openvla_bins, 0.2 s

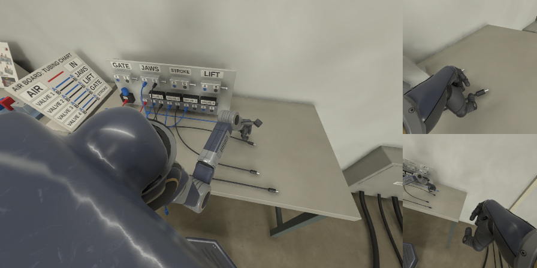R 571 322 48, -28 31 91, 30 -87 39, 10, tips 17 29 106, 18 64 108, 6 44 74, -10 40 66, -21 39 59. L 236 14 794, 32 72 61, -45 68 -57, 10, tips 17 -29 107, 17 -65 108, 7 -44 74, -10 -40 66, -22 -39 59. Base. Head 50 50. Camera 1516, 0 -64 -77

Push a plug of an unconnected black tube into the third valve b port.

128 128 128 128 128 128 25 128 128 128 128 128 128 128 128 128 128 128 128 128 128 128 131 136 135 128 129 130 34 128 130 128 128 127 128 128 128 128 128 128 128 128 128 128 128 128 128 128 128
